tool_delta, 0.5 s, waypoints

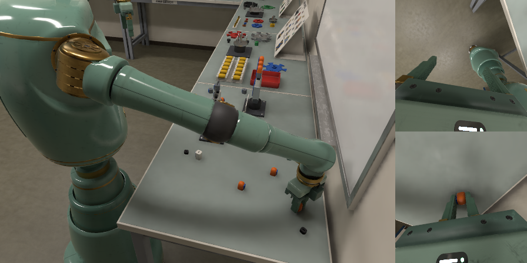R 305 694 525, 0 100 0, 84 0 55, 21. L -315 407 1273, 0 100 0, 42 0 -91, 110. Base. Camera 711, 0 61 79, 100 0 0

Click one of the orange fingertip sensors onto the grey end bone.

R654506377499499533479 L500500500 B500500500
